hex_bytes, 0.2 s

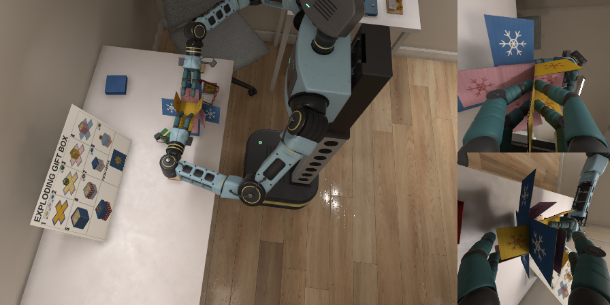R -120 1145 705, -8 59 -81, -6 -81 -58, 112, tips 18 -66 131, 19 67 131, -19 66 131, -19 -66 131. L -134 1165 609, 20 15 97, 2 -99 15, 0, tips 19 7 129, 19 -5 129, -19 -5 131, -19 6 130. Base. Camera 2118, 2 93 37, 100 -2 0

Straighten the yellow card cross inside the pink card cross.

800800800800800800000800800800800800800800800800800800800800800800800800800FFF800800800800800800800800800800800800800800800
